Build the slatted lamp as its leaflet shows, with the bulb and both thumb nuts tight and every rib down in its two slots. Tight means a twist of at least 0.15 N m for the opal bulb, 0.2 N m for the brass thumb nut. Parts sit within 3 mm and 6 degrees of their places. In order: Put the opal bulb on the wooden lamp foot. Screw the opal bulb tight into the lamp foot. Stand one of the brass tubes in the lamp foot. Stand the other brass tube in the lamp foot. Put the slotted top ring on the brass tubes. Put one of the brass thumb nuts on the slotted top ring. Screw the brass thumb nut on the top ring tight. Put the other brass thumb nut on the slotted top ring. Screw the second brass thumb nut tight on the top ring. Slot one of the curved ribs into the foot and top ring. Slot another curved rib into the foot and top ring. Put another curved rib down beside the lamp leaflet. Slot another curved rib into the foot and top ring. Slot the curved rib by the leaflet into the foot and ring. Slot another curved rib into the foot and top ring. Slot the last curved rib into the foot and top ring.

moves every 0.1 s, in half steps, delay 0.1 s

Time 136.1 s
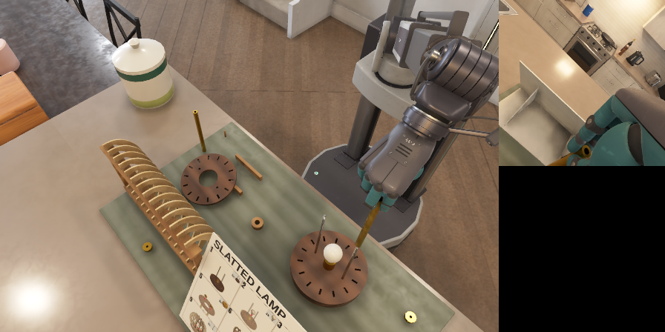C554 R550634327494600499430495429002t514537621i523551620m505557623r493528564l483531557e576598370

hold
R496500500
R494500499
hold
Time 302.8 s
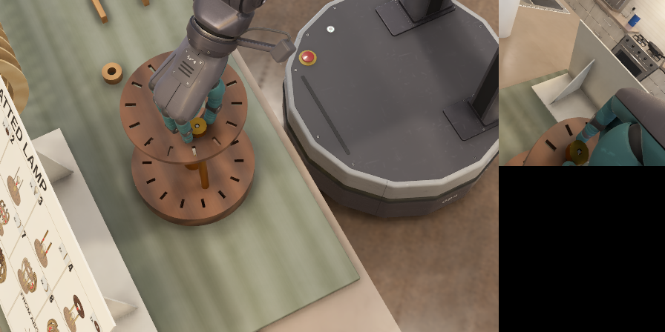C566 R478748373505600499431503427011t517526622i515569623m506535581r492530574l483532565e506705415

Rt483506500i515495500
Rt486508500i513493499
Rt495509500i505492499
Rt505512499i497489498
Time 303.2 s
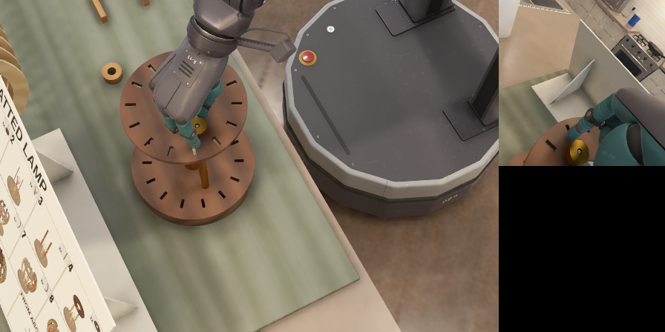C566 R478748373505600499431503427001t499533622i532563623m506535581r492530574l483532565e506705415

Rt510514498i492486497
Rt512509499i494490498
Ri495492498
Rt512509498i495492498
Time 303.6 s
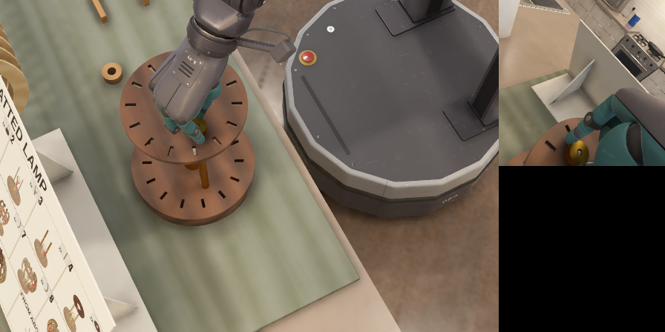C566 R478748373504600499431503427000t502535622i528559622m506535581r492530574l483532565e506705415

Rt512509497i494492498
Rt513509496i494492497
Rt514510496i494491497
Rt514511495i494490497
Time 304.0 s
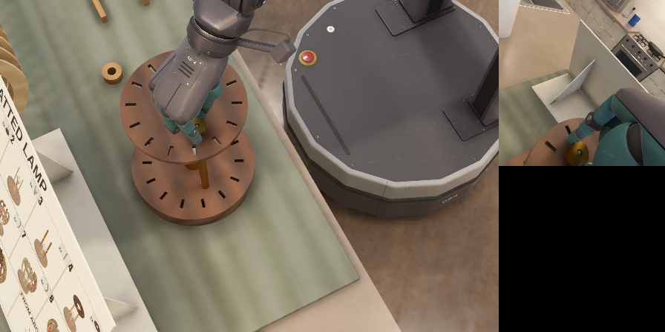C566 R478748373505600499431503427001t507532622i523563623m506535581r492530574l483532565e506705415

Rt512512495i494488497
Rt510513495
Rt504499500i497501500
Rt503496500i499504501
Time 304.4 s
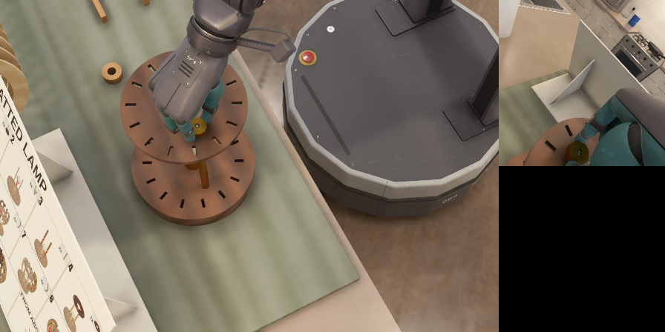C566 R478749373504600499431503427005t515530622i515565623m506535581r492530574l483532565e506705415

Rt502495500i499506501
Rt498496500i502504501
Rt490499500i508501501
Rt485504500i514496500
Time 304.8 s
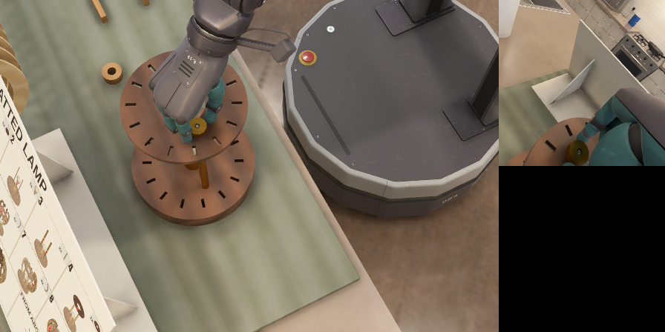C566 R478748373505600499431503427012t514526622i518570623m506535581r492530574l483532565e506705415

Rt484508499i514492499
Rt491509500i508492499
Rt501511499i500490498
Rt508513498i494487497
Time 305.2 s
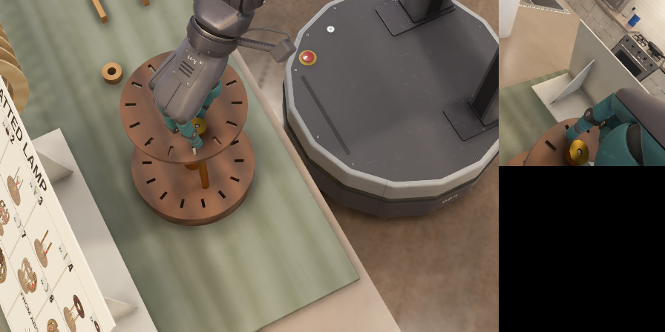C566 R478748373505600499431503427000t499534622i531561622m506535581r492530574l483532565e506705415

Rt511513497i493487496
Rt511508499i495491498
Ri495492498
Rt512508498i494492498
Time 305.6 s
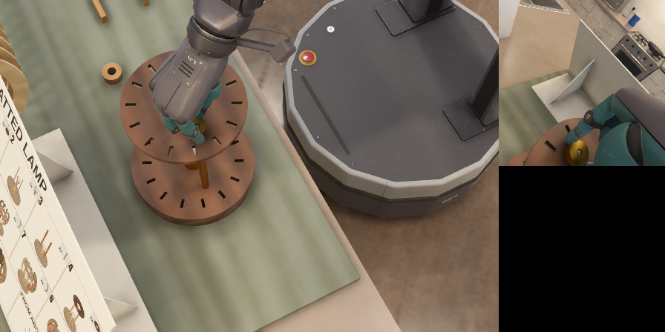C566 R478748373504600499431503427000t502536622i528559622m506535581r492530574l483532565e506705415

Rt512509496i493492497
Rt514509496
Rt514511496i494490497
Rt513512496i495489497
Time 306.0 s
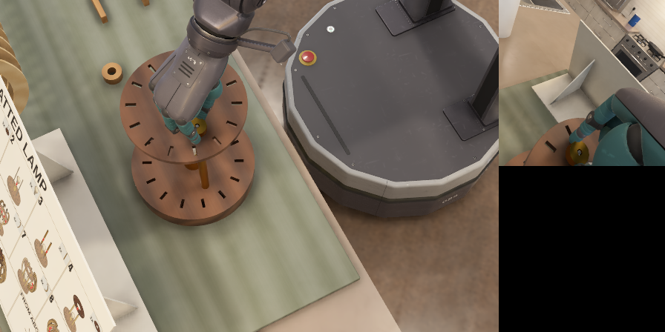C566 R478748373505600499431503427002t508532622i522563623m506535581r492530574l483532565e506705415

Rt512513495i496488497
Ri498487497
Rt505497499i497503500
Rt503494499i497505500
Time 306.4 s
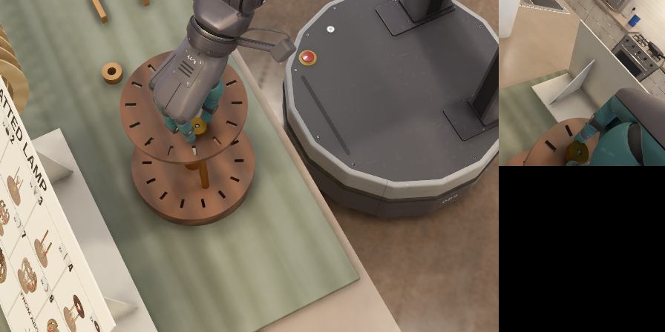C566 R478748373504600499431503427004t514530622i516565623m506535581r492530574l483532565e506705415

Rt501495500i499506501
Rt494497500i505503501
Rt487502500i512498500
Rt484507500i515493499
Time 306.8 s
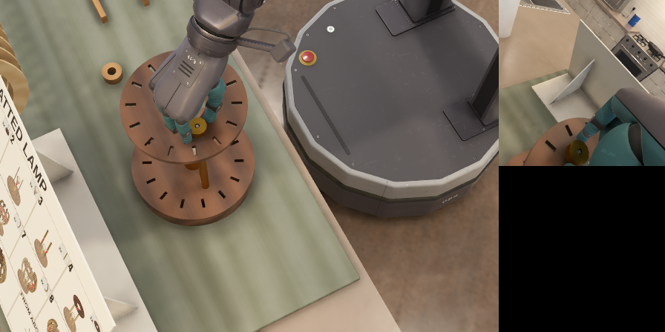C566 R478748373505600499431503427011t510526622i521570624m506535581r492530574l483532565e506705415

Rt488509500i511492499
Rt497510500i504491499
Rt506512499i496489498
Rt510513498i493487497
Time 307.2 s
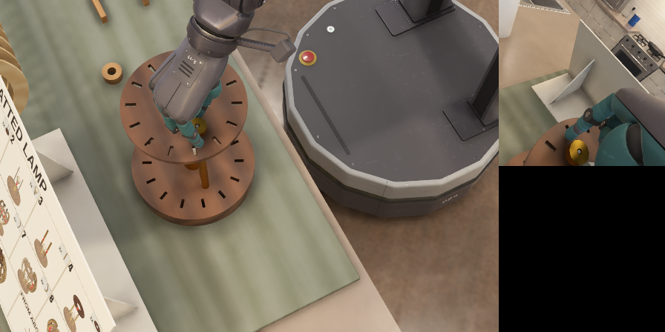C566 R478748373505600499431503427000t501535622i530559622m506535581r492530574l483532565e506705415

Rt511509499i494491498
Rt511508498i495492498
Rt512508498i495493498
Rt512509497i494493498
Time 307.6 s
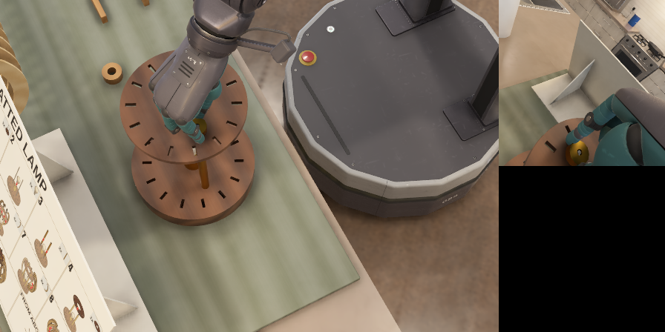C566 R478748373505600499431503427000t502535622i527558622m506535581r492530574l483532565e506705415

Rt514509496i494493497
Ri494492497
Rt514511496i494490497
Rt514511496i495489497
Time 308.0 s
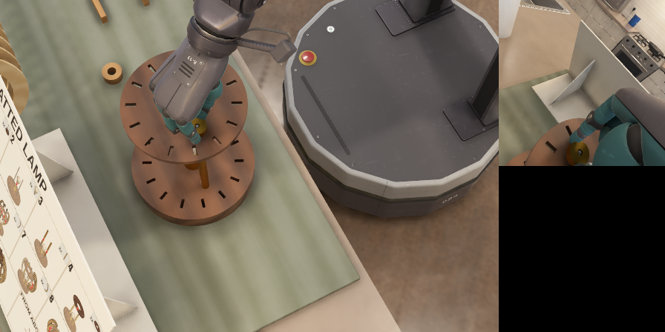C566 R478749373505600499432503427001t506533621i522563623m506535581r492530574l483532565e506705415

Rt513512496
Rt509498500i497502500
Rt508495500i498505500
R498500502t506495500i498505500
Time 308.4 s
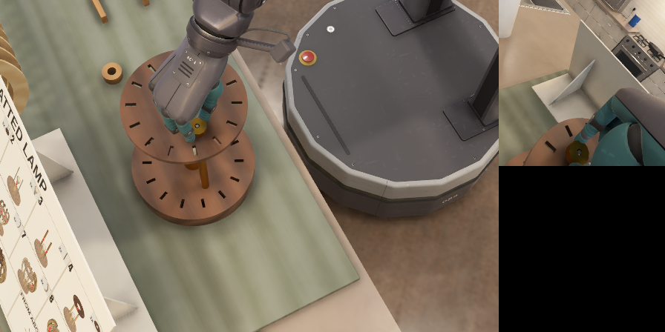C566 R478749373505600499432503427006t512530622i516566623m506535581r492530574l483532565e506705415

Rt498497500i502503501
Rt489500500i509500501
Rt484505500i515495500
Rt485508500i514493499
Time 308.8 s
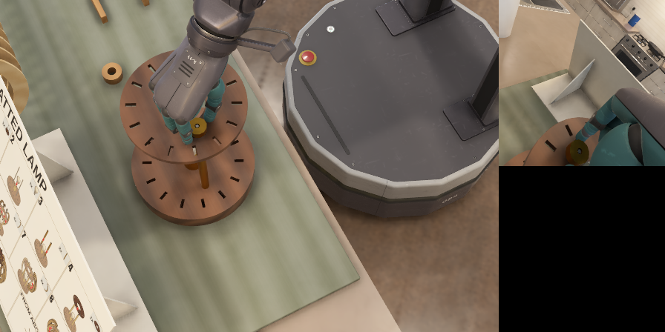C566 R478749373505600499431503427011t509526622i521570624m506535581r492530574l483532565e506705415

Rt493509500i507491499
Rt502511499i498490498
Rt509513498i493487497
Rt513510498
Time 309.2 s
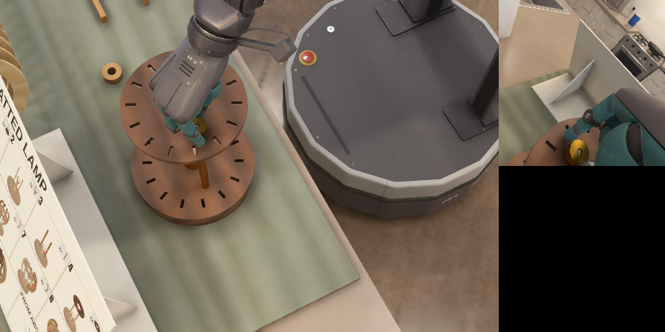C566 R478748373505600499431503427000t501535622i529558622m506535581r492530574l483532565e506705415

Ri495492498
Ri495492498
Rt511509497i494492497
Rt512510496i494492497
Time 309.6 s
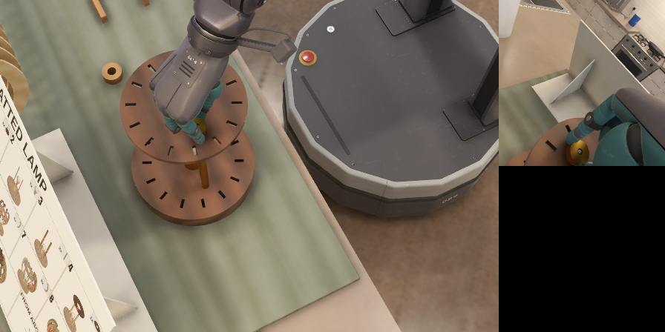C566 R479748373505600499431503427000t504534622i527559622m506535581r492530574l483532565e507705415

Rt513510496i494492497
Rt513511495i494491497
Ri494490497
Rt511512495
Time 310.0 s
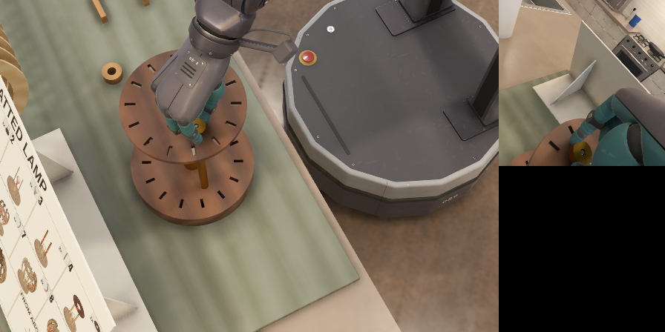C566 R479749372505600499432503427001t510533622i521562622m506535581r492530574l483532565e507705415

R493500505500502500500t505498500i496503500
Rt499492502i497506501
Rt499489502i498508501
Rt497492501i499505501
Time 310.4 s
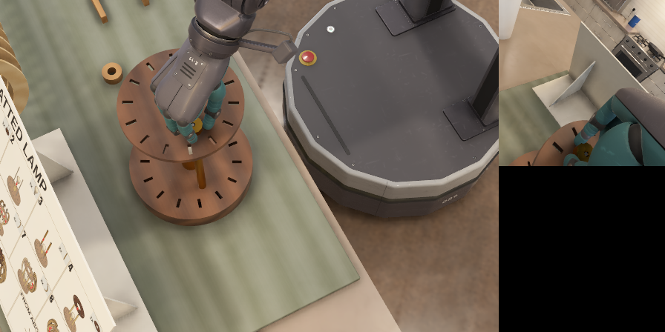C566 R479748372505600499431502427005t517531622i517568623m506535581r492530574l483532565e507705415

Rt492497500i506500501
Rt485503500i512494500
Rt484507500i515491499
Rt489508500i509490499
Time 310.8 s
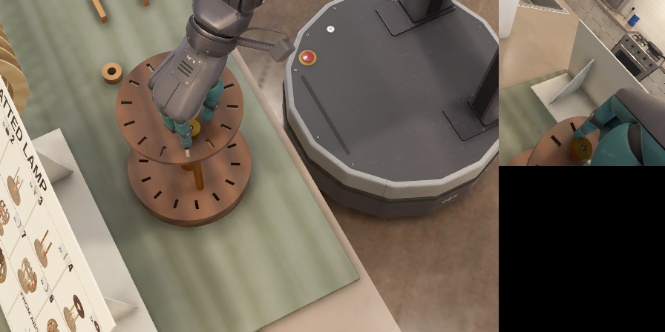C566 R478749373505600499431502428009t506528622i525570624m506535581r492530574l483532565e506705415

Rt499510499i502490498
Rt507512498i495488497
Rt511514497i493486496
Rt510508499i494492498
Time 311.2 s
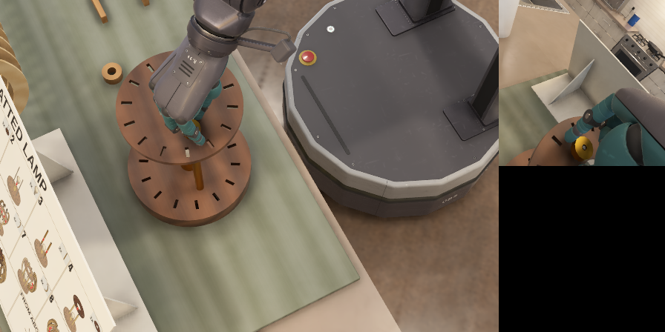C566 R478749373505600499431503428000t504538621i527555621m506535581r492530574l483532565e507705415

Rt508506499
Rt507505498i497499500
Rt507505497i497499499
Rt507505497i496498499
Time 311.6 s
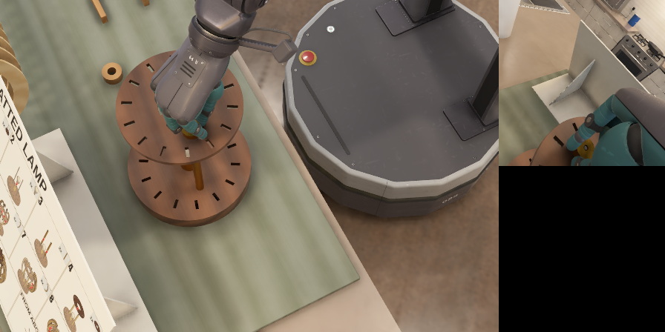C566 R479748373505600499431503427000t510539622i524553621m506535581r492530574l483532565e507705415

Rt506505497i495498499
Rt504503497i495499499
Rt504503498
hold
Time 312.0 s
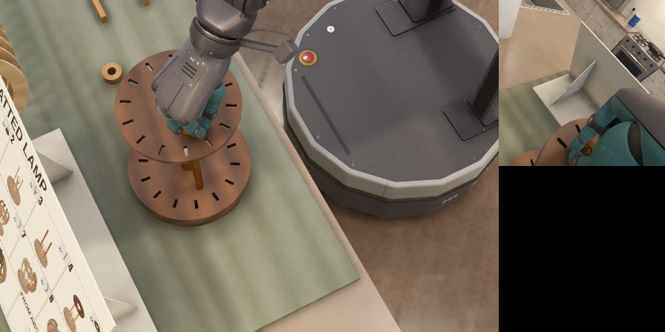C566 R479748372505600499431502427000t517543618i519552620m506535581r492530574l483532565e507705415

Rt499486503i497514503
Rt499483503i497517503
Rt498484503i497516503
Rt494492501i502510502
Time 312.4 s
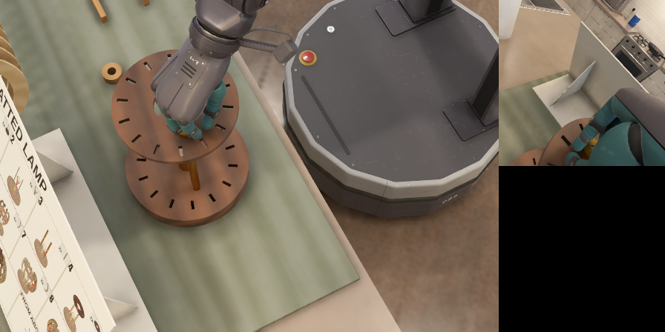C566 R479748372505600499432502427007t517529621i517566623m506535581r492530574l483532565e507705415

Rt487499501i509502501
Rt484505500i514494499
Rt486508500i512492499
Rt495510500i505491499
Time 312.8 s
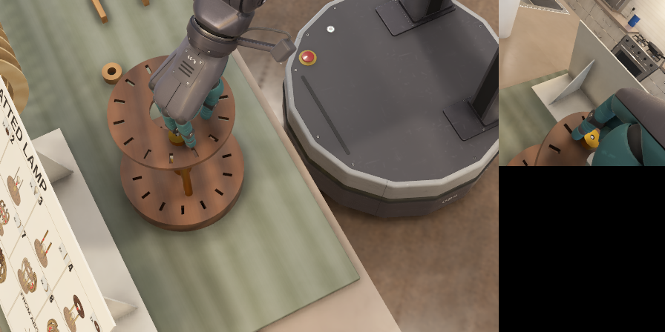C566 R478748373505600499431502428005t501530622i530565623m506535581r492530574l483532565e506705415

Rt505512499i497489498
Rt511514498i493486497
Rt512510499i494490498
Rt509507499
